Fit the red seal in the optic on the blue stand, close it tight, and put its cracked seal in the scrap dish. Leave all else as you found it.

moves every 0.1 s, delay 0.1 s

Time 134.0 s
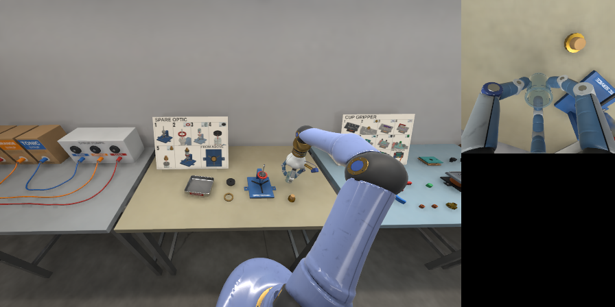C539 R572648382500600501401500484035t500476646i522513646m478513646e572562304

hold
hold
R500490499505500499500
R499479499511500498500
R496465498516500497500
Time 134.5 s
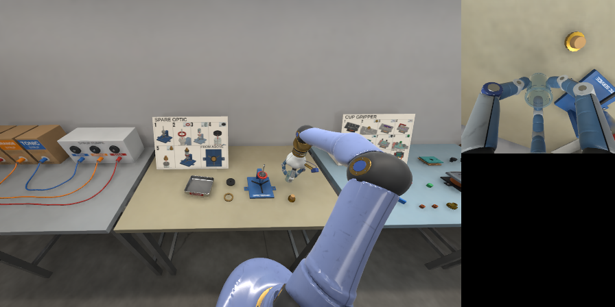C539 R571644382501600508401503484035t500476646i522513646m478513646e570558299

R492456497518500497500
R486451495518500497500e475469456
R481450494517500497500e469472457
R473454492513500498500e464477463
R465458491507500499500
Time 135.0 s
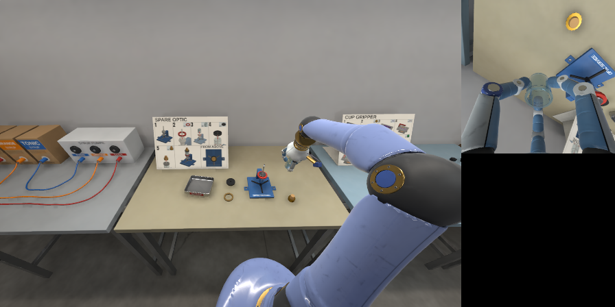C539 R563619380506592538402512487034t500476646i522513646m478513646e556542278

R458467493496500501500
R453476496486500503500
R453486497480500504500
R456494495479500504500
R466506495480500504500
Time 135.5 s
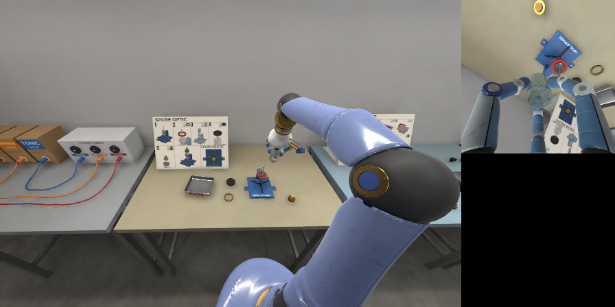C539 R539608376503598518401506485034t500476646i522513646m478513646e552544285

R478518496482500503500
R491531498488500502500
R498538499
R501533499
R500524499
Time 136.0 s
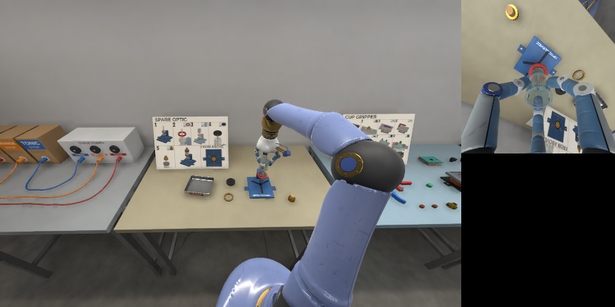C539 R534622374501600501401501485034t500476646i522513646m478513646e555550297

R500513500
R500504500
hold
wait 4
R501499500
hold
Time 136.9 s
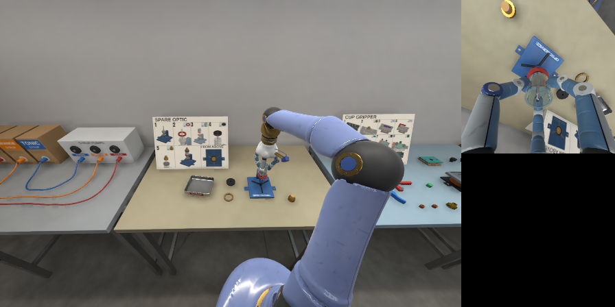C539 R534626374501600501401501485034t500476646i522513646m478513646e556550297

hold
hold
R500503500
R500507500
R500509500t500512495i486491494m516490492
R501508500
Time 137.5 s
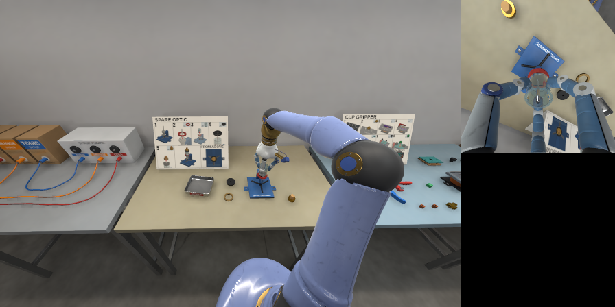C539 R534628374501600501401501485034t500476646i522513646m478513646e556551298

R501505500
hold
hold
hold
R500500500500499500500t500506498i492496498m508495497
Rt500500499i499500500m501500500
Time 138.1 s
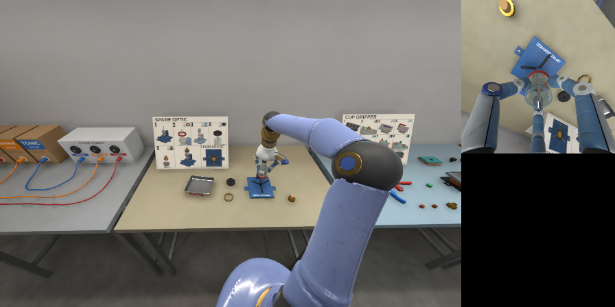C539 R534630374501600501401501484034t500476646i522513646m478513646e557551298

Rt500499500i501500500m499500500
R500500500500501500500t500499500i501501500m499501500
Rt500498500i502501500m499501500
R500499501t500497500i502501500m498501500
R500491500t500490500i508504500m492504500
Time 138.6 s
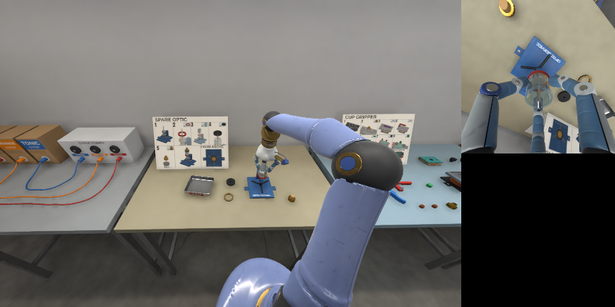C539 R534629374500600501401501485040t500473646i525514646m476514646e556551298

R500481499t500488500i510506500m490505500e501499497
R500470499i508505500
R500465501502500501500t500495500m495503500
R492470503505500502500
R482480504508500503500
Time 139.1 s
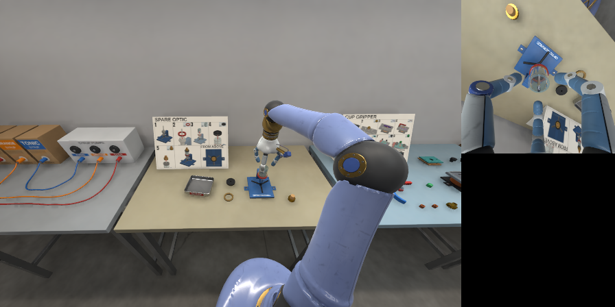C539 R534616375500600503401500485063t500461646i534520646m466519646e555548294

R469491506511499503500
R458501508514500504500
R452509509515500505500
R452516509515500505500
R457524509514500504500
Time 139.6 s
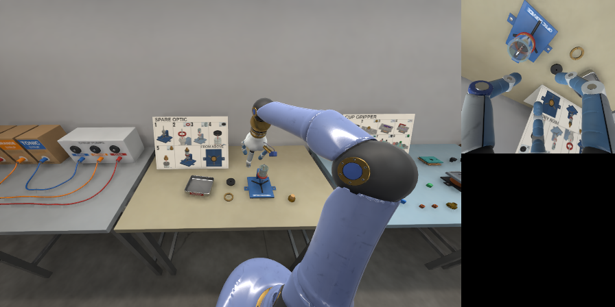C539 R514615379493597525401497484064t500460646i535520646m465520646e548544289

R463532508513500504500
R471539506511500504500
R479544505508500503500
R486545503
R491543502502500501500
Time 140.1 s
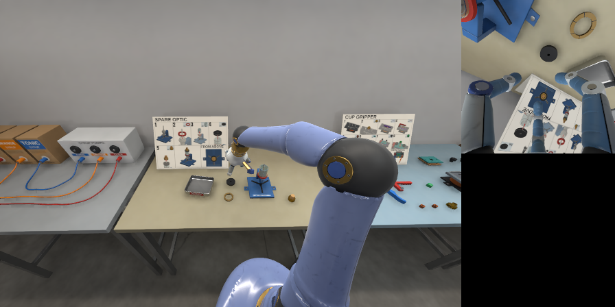C539 R498635383488590542402494483064t500460646i535520646m465520646e544546294

R496534500
R499524500
R501513499
hold
hold
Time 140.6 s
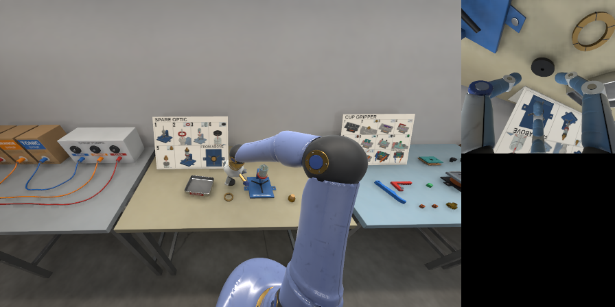C539 R496648383487589543402494483064t500460646i535520646m465520646e542548299

hold
R500503502495500498500
R499506502489500496500
R499509502484500496500
R499508502482500495500
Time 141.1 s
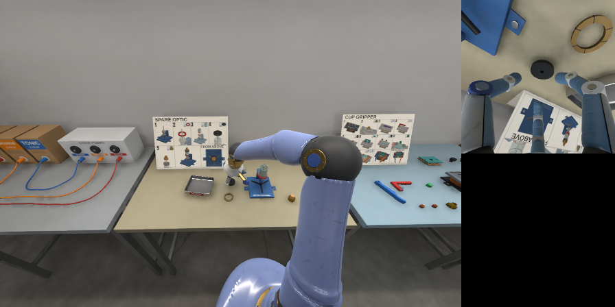C539 R496649383491594533401496484064t500460646i535520646m465520646e543553306

R499508502482500495500
R499510502482500495500e497528532
R499510502485500496500e495526528
R499509502489500496500e494521521
R499508501494500498500e495512512
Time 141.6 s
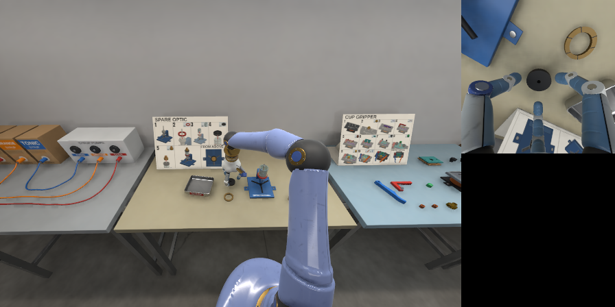C539 R496654383499600504401499485064t500460646i535520646m465520646e541566320

R500509500e498506506
R501509500
R501508500
R500505500
hold
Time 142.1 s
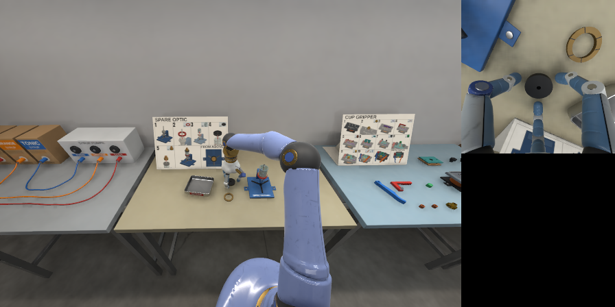C539 R496659384500600500401500484064t500460646i535520646m465520646e541568322

hold
hold
Rt500505500i496497500m505497500
Rt500511500i491495500m509494500
Rt500512500i490494500m510494500
Rt500512500i490494500m510494500
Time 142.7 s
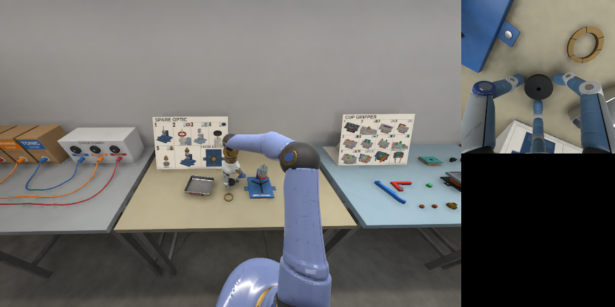C539 R496659384500600500401500484047t500470647i528516646m472516647e541568322

Rt500502499i497498499m503498499
Rt500507497i490494496m510494496
Rt500514494i482490491m518490491
Rt500517493i479488490m521488490
R500496500
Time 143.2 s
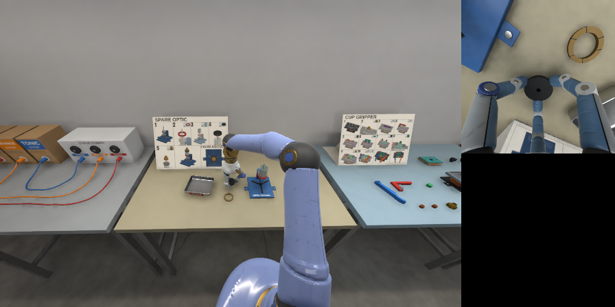C539 R496659384500600500401500485041t500472646i525515646m475514646e541568322

R500490500
R500484500
R500481500
R500484500
R500491500
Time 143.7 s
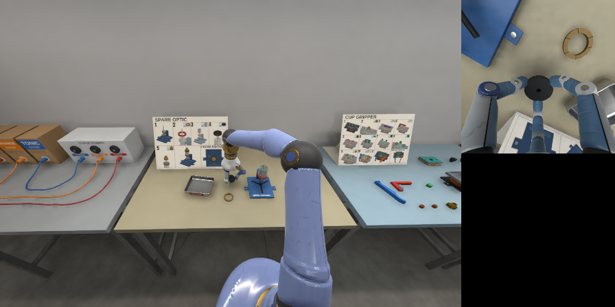C539 R496652384500600500401500484041t500472646i525515646m475514646e541565320

hold
hold
hold
R500492499505500500500
R500481498510500501500
R502468497515500502500
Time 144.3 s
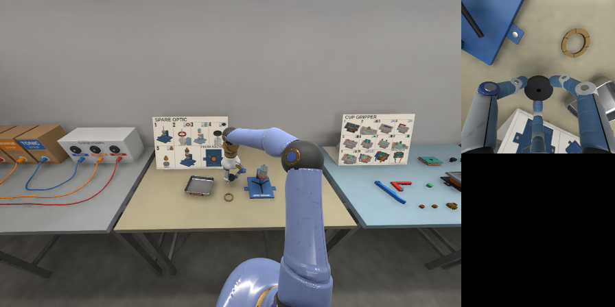C539 R496649383500600505401500485041t500472646i525515646m475514646e541561316

R506460497517500503500
R511454495517500503500
R516452493517500502500
R522456493515499502500
R529461492511500502500
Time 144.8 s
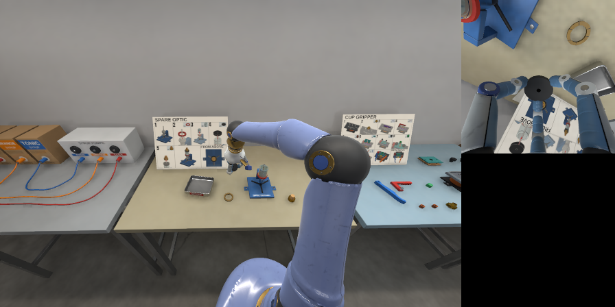C539 R501627382495593535401500484041t500473646i525515646m475514646e543544290

R536468492501500500500
R539474492491500498500e511499492
R543482493484500498500
R546489492481500498500i481487491m521489490
R540496491480500497500
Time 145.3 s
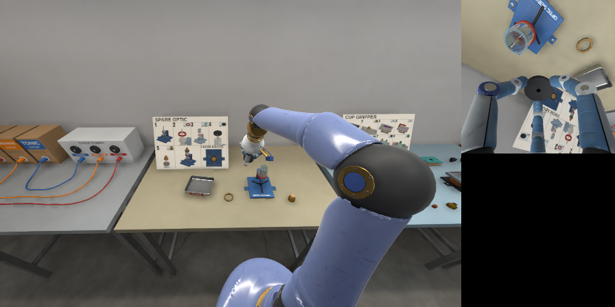C539 R521612378496596527401500484041t500472646i525515646m475514646e549543285

R533500493480500497500
R521507496484500497500
R511513499489500498500
R503510500494500498500
R501504500
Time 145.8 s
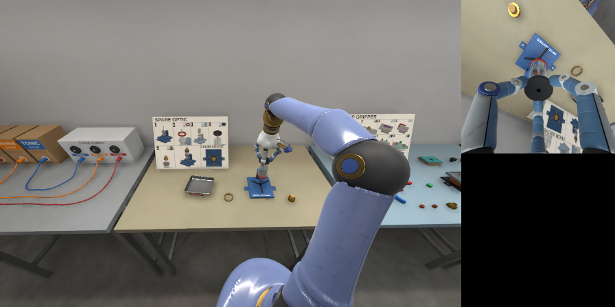C539 R534615375500600501401500484041t500472646i526514646m476514646e554549296

hold
hold
R501501499
R501502499
R501504500
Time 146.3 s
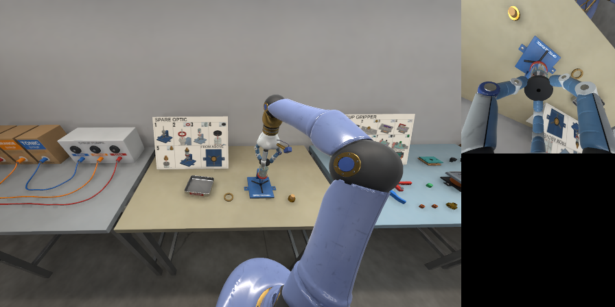C539 R534616374501600500401501484041t500472646i526514646m476514646e554549296

R501507501i480489491m519488491
R500505500
hold
hold
R500500500
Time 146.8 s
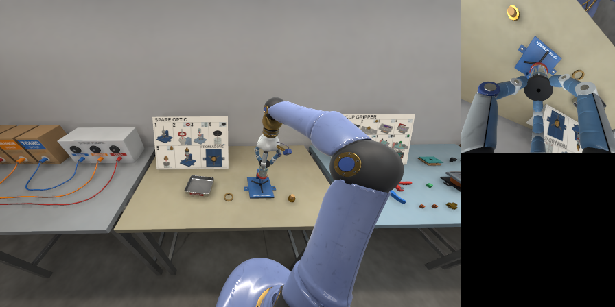C539 R534618375501600500401501484041t500472646i525514646m475514646e554549296

R500501500
R500505500
R500510500
R500512500
R500512500
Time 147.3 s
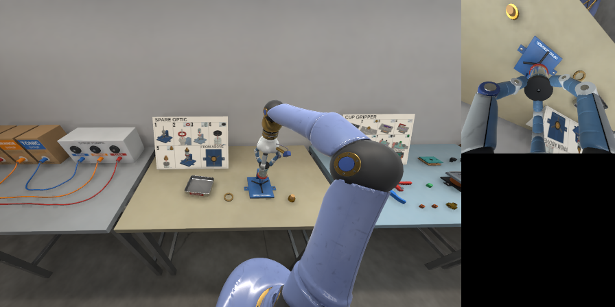C539 R534621374501600500401501484041t500472646i525514646m475514646e555550297

R500507500
hold
R501501500
hold
Rt500512496i485491494m515491494
R500500500t500504499i495497499m505497499
R500500499500499500500t500499500i501500500m499500500
R500500499500500500500t500499500m499501500
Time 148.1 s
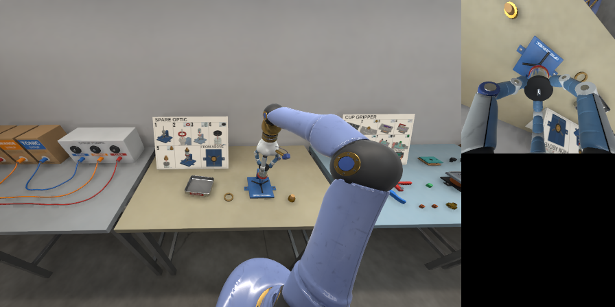C539 R534623375501600500401501484042t500472646i526515646m475514646e555550297

R500500500500502500500t500498500i502501500m499501500
R500500500500501500500t500498500i502501500m499501500
R501499500t500494500i505503500m495503500
R501491500t500492500i507504500m493504500
R501483500500499500500t500493500i505503500
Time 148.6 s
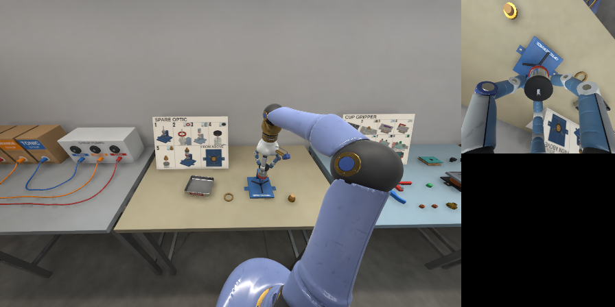C539 R534622374501600500401501485052t500466646i530517646m471517646e555550296

R504477498503495499500
R511477495506492498500
R523483488509489496500m499501500
R535493483510486495500
R542502479511484493500
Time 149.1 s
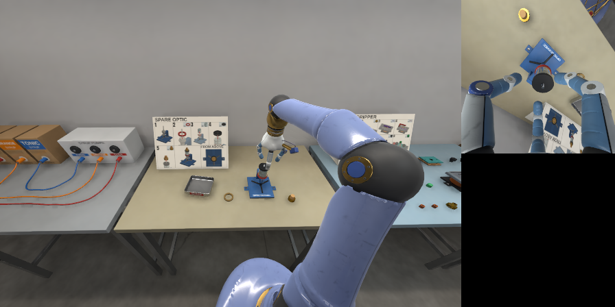C539 R541613372504599511404507472062t500461646i534519646m466519646e552543283

R544508477512484492500
R542517478511484491500
R538526481510483491500
R532535485508483490500
R525541488506484490500
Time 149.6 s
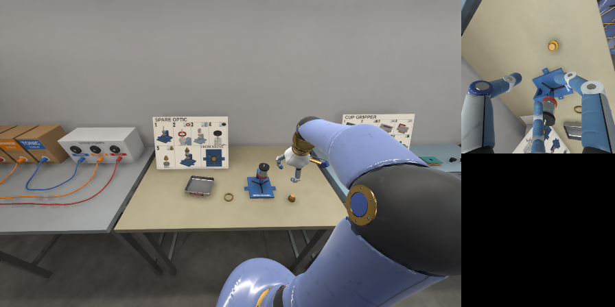C539 R564622362511594533419527448062t500461646i534519646m466520646e538538266

R517544492503485492500
R510542496500486494500
R503533499499488495500e528504508
R499523500499490496500
R499512500500494497500
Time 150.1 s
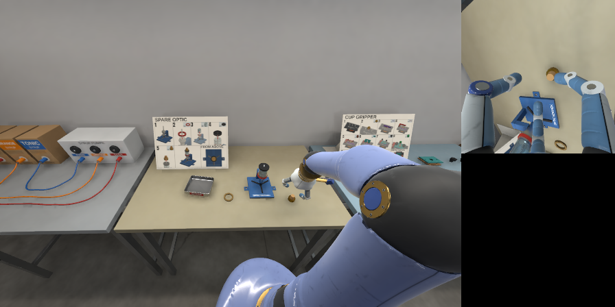C539 R570642359513591539439538431062t500461646i534519646m466520646e549539270

hold
hold
hold
R499504501495501502500t500502500i498499500m502499500
R499509501490501504500t500503500i496498500m504497500
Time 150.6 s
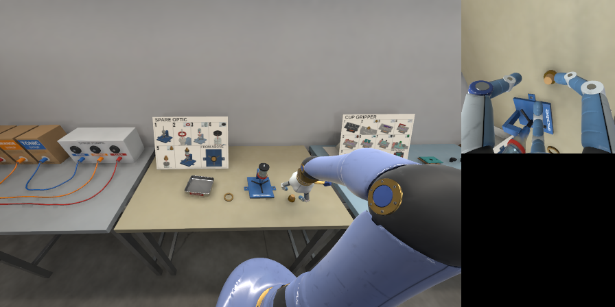C539 R570644359513591538442538428062t500461646i534519646m466520646e551540271

R501512502486500505500t500514497i483490495m517490495
R500511502484500505500t500501500i499500500m501499500
R500512502483500506500t500511497i487493496m513493496
R500512501484500506500t500495502i507504503m493504503
R500512501487500505500m495503502
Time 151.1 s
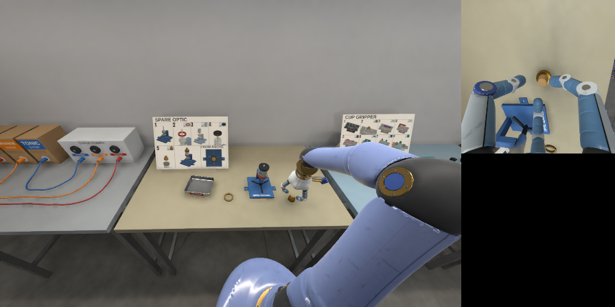C539 R570650359504599512439512422039t500471645i523513644m477513644e566548283

R500511501490500503500t500493502
R499511500
R499512499
R500512499500500500500
R501510500
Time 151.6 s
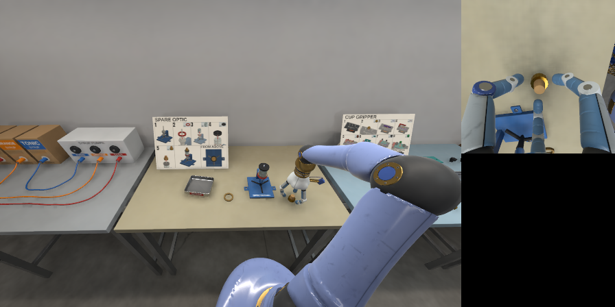C539 R569657359500600500439500421054t500465647i530517647m470517647e571552290

R501506500
hold
hold
hold
Rt500506500i494497500m505497500
Rt500511500i490494500m510494500
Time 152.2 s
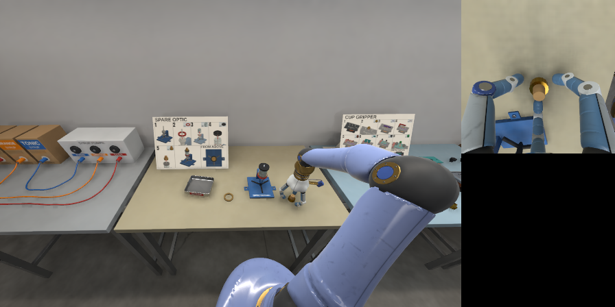C539 R570659359500600500439500421053t500466647i530517647m470517647e571553290

Rt500512500i489494500m511494500
Rt500512500i489493500m511494500
Rt500503500i496498499m503498499
Rt500509496i488493494m511494494
Rt500516492i479488487m520488488
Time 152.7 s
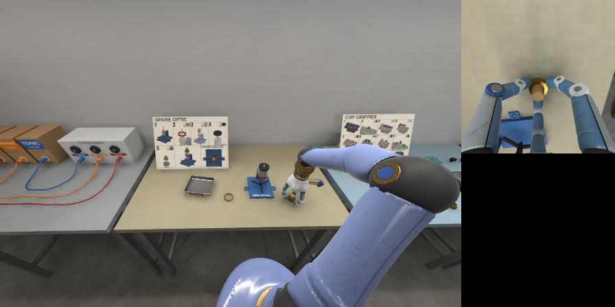C539 R570659359500600500439500421028t500478647i519511647m481511646e571553290

Rt500521489i474485483m526485484
R500496500
R500489500
R500483499m524486485
R500479499
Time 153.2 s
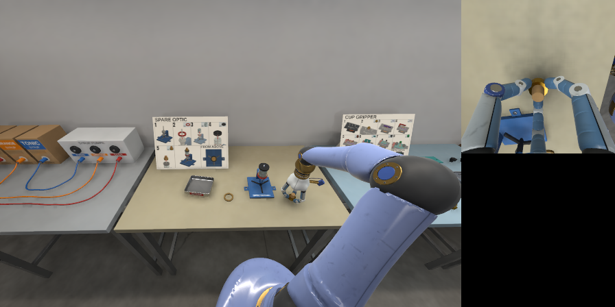C539 R570655359500600501439501421025t500480646i518510646m483510645e570551288

R500483499
R500491499
hold
hold
hold
R500492500504496499500
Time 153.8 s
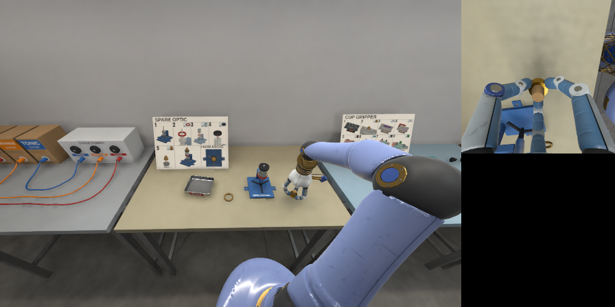C539 R570651358500600500439500421025t500480646i518510646m483510645e568550286

R499482500510492498500
R497470498514489497500
R495460499516487496500
R491455502516486495500
R487455505515486494500e449484471
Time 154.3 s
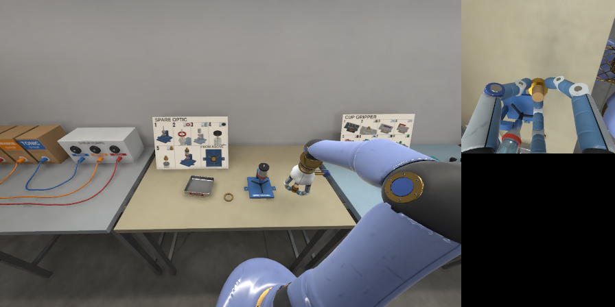C539 R568636359503597522454521414025t500480646i518510646m483510645e553540270

R486465507511488494500e462491479
R487476506507491495500e486497485
R487481505505492497500e508500485
R486480505504492497500e519501484
R481479507500491497500e513502496
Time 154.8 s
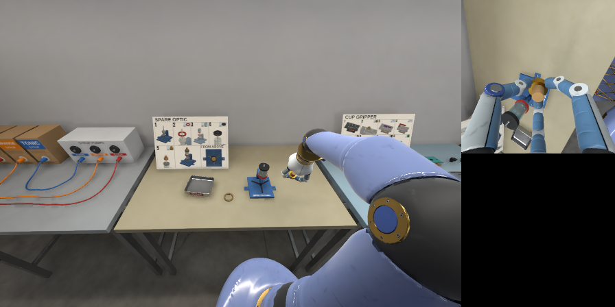C539 R561621362506592539474539412025t500480646i518510646m483510645e547538261

R476480511495490497500e501501511
R472482513491489498500i474487484m523485485e502502521
R472486512489489499500e518506527
R474491512489490499500e532512533
R474495513488490499500e532516540
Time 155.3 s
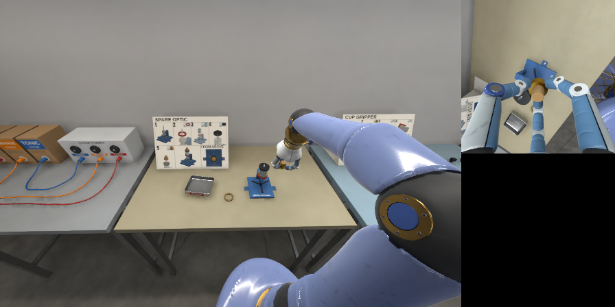C539 R548612367504596528493528404025t500480646i518510646m482510645e555541272

R472497515486489500500e525521549
R472501516484488501500
R479508513486488501500
R488513508490490501500
R495510503494493501500
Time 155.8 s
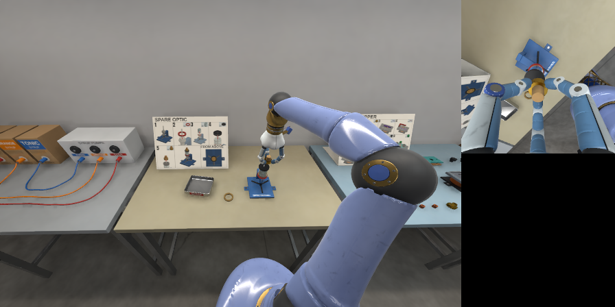C539 R535613374501600503513503401025t500480646i517511646m482510645e562552296

hold
R499501500i476486485
hold
hold
hold
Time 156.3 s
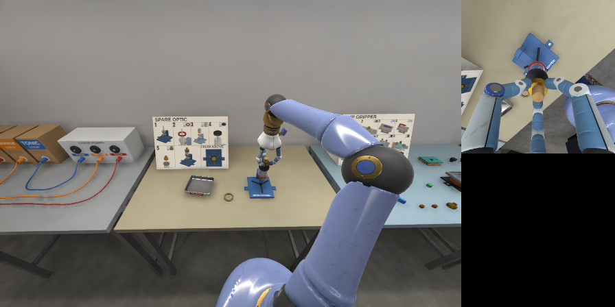C539 R534615374500600500517500401025t500480646i518510646m482510645e563553298

R499500501
R499504502
R500508502
R500507501
hold
hold
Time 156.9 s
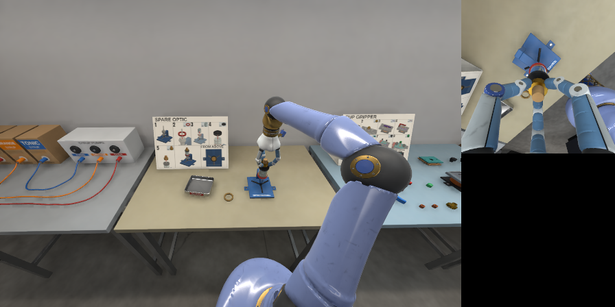C539 R534617375500600500517500401025t500480646i518510646m482510645e563554299

hold
R500503501
R500506502
R500505502500502500500
R500503501500505500500
R500503501500511500500
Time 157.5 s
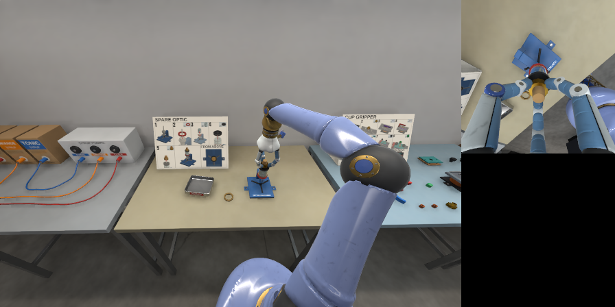C539 R534619375500600500515500401025t500481645i517511646m482511646e563554300

R500503501501518500500
R500503501501528500500
R500502501500538500500
R499502501500548500500
R499503500500554500500
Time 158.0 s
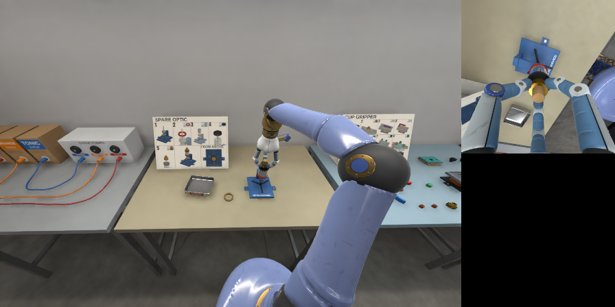C539 R534619375500600500467500406025t500480645i518511646m482511645e558551298

R499502500500558501500
R499502500500559501500
R499502500500559500500
R499502500500558500500e491497499
R499502500500558500500
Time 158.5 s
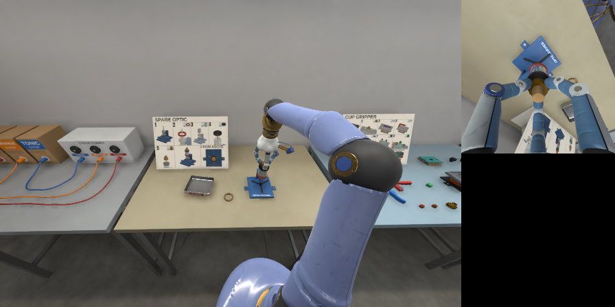C539 R534619375500600501402501482025t500480645i518510646m483510645e552548296

R500502501500559500500
R499502501500559500500
R499502501500559500500
R499502501500559501500
R499502501500558500500
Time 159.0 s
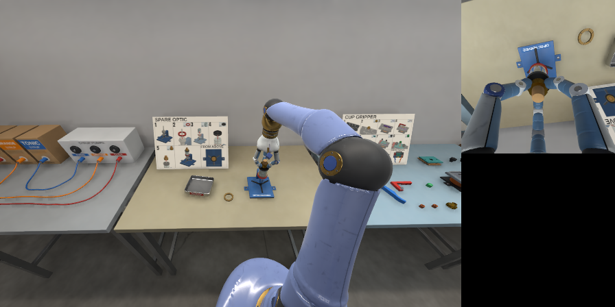C539 R534619375501600500437501577025t500480645i518510646m482510645e546547295

R499502501500558500500
R499502501501559500500
R499501501501559500500
R500501502500559500500
R500501502500558500500
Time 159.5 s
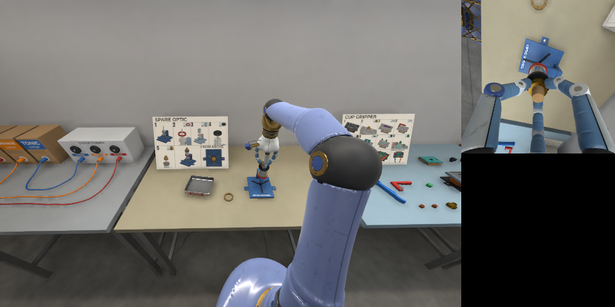C539 R534619375501600500537500593025t500480645i518510646m482510645e542546295

R500501502500559500500e497499500
R500501502501559500500
R500501502501559500500
R500501501500559500500
R500501501500558500500
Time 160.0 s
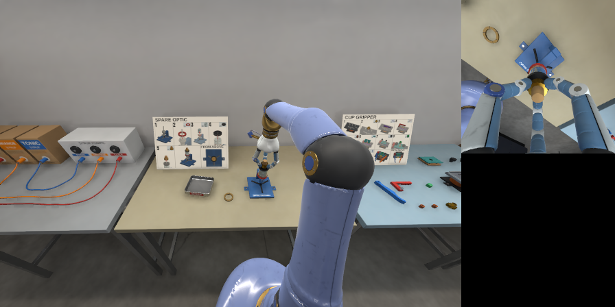C539 R534619375500600500599500512025t500480645i517510645m482510645e539546295

R501501501500558500500
R501501501501559500500
R501501501500559500500
R500501501500557499500
R500501501500549499500
